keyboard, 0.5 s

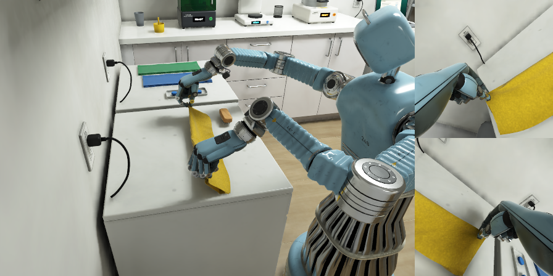R -84 535 1091, 2 100 0, -99 2 -16, 0, tips 17 76 127, 19 91 126, 7 70 68, -10 65 58, -22 63 51. L -9 534 638, 1 100 0, 98 -1 18, 0, tips 18 -76 127, 19 -92 127, 7 -70 79, -10 -65 58, -22 -62 51. Camera 600, 0 54 84, 100 0 0

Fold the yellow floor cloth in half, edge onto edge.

R> a47 f35 s10 L> a47 f34 s10
